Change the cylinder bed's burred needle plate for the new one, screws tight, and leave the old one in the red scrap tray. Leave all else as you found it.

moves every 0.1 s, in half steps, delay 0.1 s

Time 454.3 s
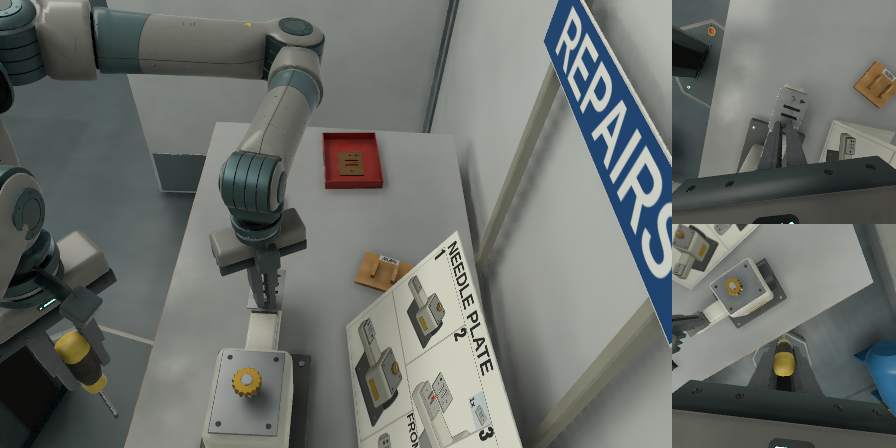C549 R434648329500600500433500425029e418596248 L479689381500600500593500536008e487627464

hold
hold
L497498501500500500507
hold
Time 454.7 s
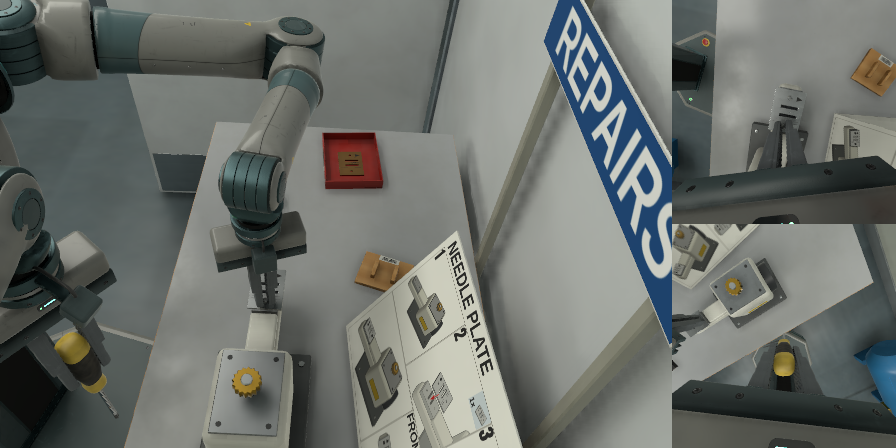C549 R434648329500600500433500425029e418596248 L479689381500600500596500529008e487626464

hold
hold
L499498502500488500500
L499498502500450500500
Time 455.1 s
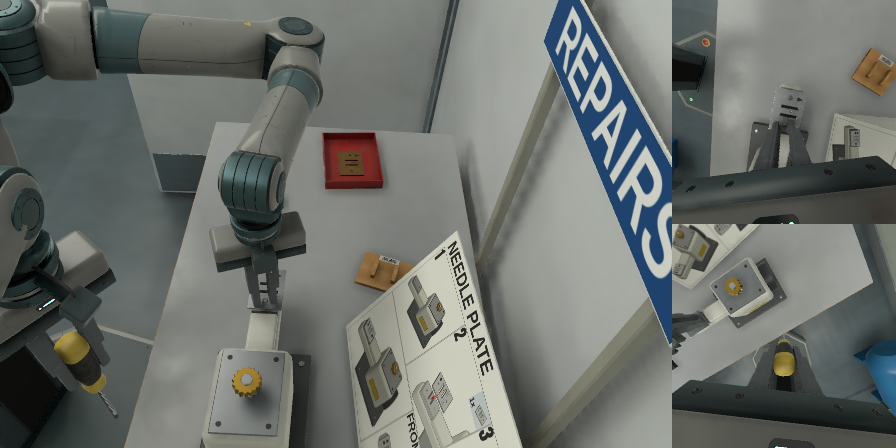C549 R434648329500600500433500425029e418596248 L479689380500600500596500529015e487626464

L500498500500412500500
L500498500500386500500
L500498500500378500500
L497500501500376500500
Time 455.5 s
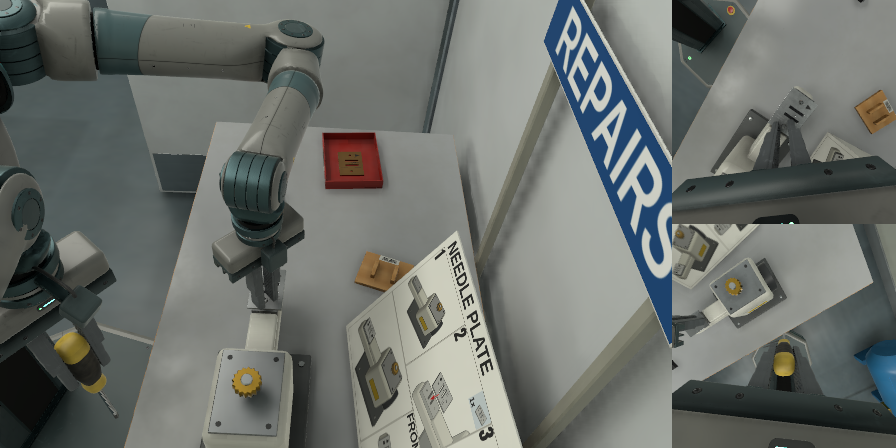C549 R434648329500600500433500425029e418596248 L479689380500600500570500572015e487628464

L497500501501376498500
L497498501501374498500
L497498501501374498500
L499498502500374500500
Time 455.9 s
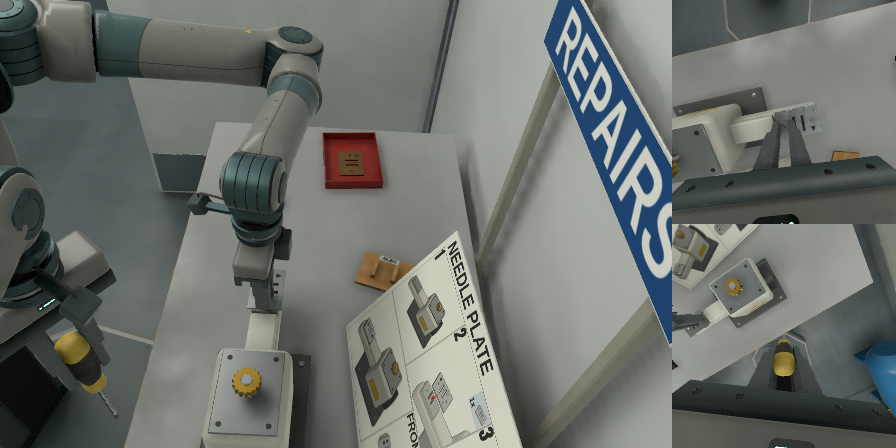C549 R434648329500600500433500425029e418596248 L479689380500600501503499600015e487630464

L499498502500376500500
L499498502500374500500
L497500501500374500500
L497498501500374500500
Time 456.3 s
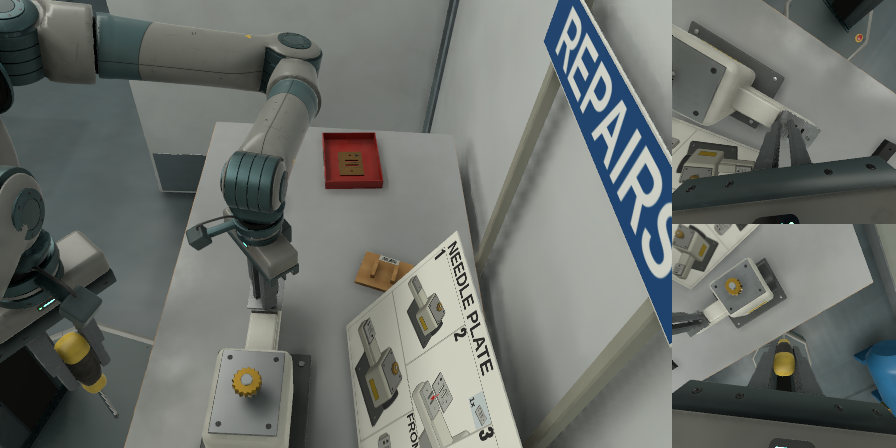C549 R434648329500600500433500425029e418596248 L479689380499600500434499575015e486633464

L497498501500376500500
L497498501500376500500
L498500499500376500500
L500500500500394500500
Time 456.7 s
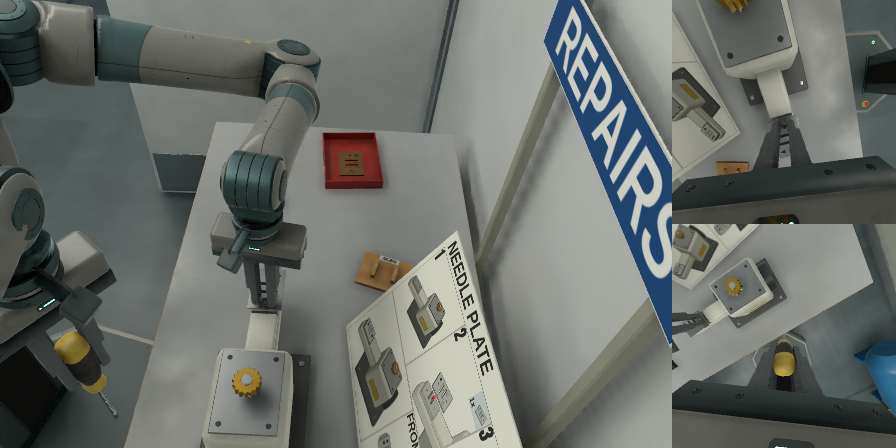C549 R434648329500600500433500425029e418596248 L479689380499600500402499519015e485636464

L499498502500432500500
hold
L497498501
hold
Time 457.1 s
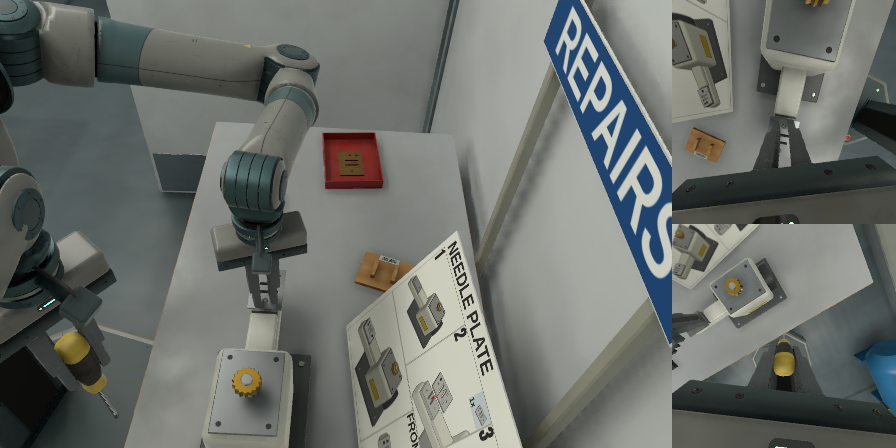C549 R434648329500600500433500425029e418596248 L479689380499600499404499472015e485639464

hold
hold
L497498501500500500494
hold
L497498501500500500496
